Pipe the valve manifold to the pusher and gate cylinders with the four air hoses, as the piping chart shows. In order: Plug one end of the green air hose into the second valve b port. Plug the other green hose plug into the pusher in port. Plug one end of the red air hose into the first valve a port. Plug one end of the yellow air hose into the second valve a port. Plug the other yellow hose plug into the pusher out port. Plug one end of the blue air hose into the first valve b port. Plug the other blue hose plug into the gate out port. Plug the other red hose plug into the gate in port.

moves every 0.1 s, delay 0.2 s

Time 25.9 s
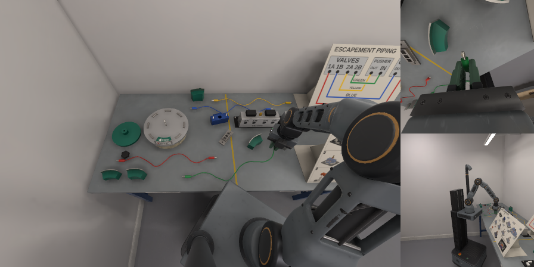C559 R580652329499600499591500458012e561541274 E535560

R519517541501479499500
R512517528501488500500
R507515516
R504510508
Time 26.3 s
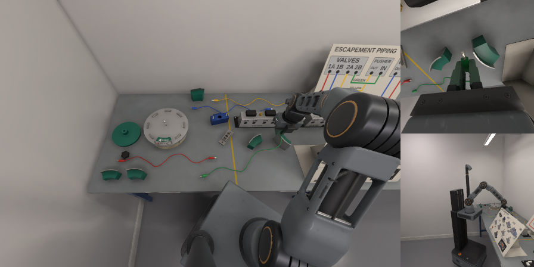C559 R590657349500600499600500498012e567553289 E535560

R502505504500500499500
hold
hold
hold
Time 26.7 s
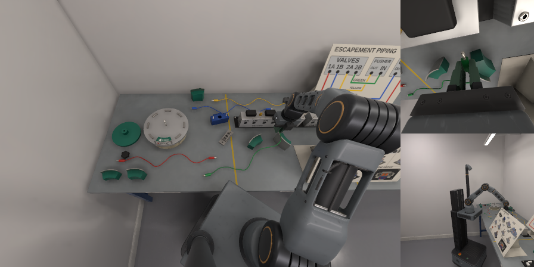C559 R593662354500600500600500501012e569558293 E535560

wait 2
R500504506
R501507512501500501500
R501512510
R501514505
